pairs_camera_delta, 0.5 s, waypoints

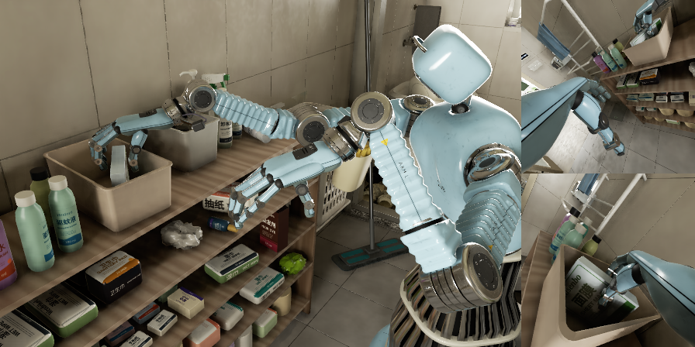R -325 -21 1058, -22 91 36, -93 -8 -37, 53, tips 16 55 128, 25 124 128, 6 124 128, -12 125 123, -27 126 106. L 24 71 833, -1 89 45, 99 -6 14, 108, tips 16 -23 126, 25 -155 127, 6 -155 127, -11 -156 122, -28 -156 103. Camera 953, 1 -89 -45

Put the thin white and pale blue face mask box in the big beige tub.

R: position x=+15 y=-50 z=-21 rotation rx=-1.1 ry=-2.2 rz=+4.3 grip=+24 thumb thumb_x=+0 thumb_y=-13 thumb_z=+0 index index_x=+0 index_y=+12 index_z=+0 middle middle_x=+0 middle_y=+12 middle_z=+0 ring ring_x=+0 ring_y=+13 ring_z=+0 little little_x=+0 little_y=+12 little_z=+0 | L: position x=+1 y=+0 z=+0 rotation rx=-0.2 ry=+0.2 rz=+0.7
